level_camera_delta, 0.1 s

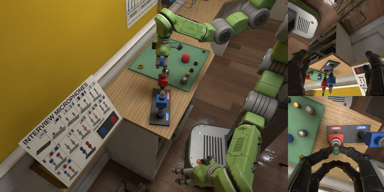R 92 699 806, 0 100 0, -11 0 -99, 8, tips 19 -11 146, 18 13 146, -18 5 145, -18 -5 145. L 193 765 295, -18 87 47, -94 0 -35, 126, tips 18 74 147, 18 -74 147, -18 -74 147, -18 74 147. Base. Camera 946, 0 76 65, 100 0 0

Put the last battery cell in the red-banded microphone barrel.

R500505500500500500492t500515493i500477489m500481490r500519490 L500500500 B500500500
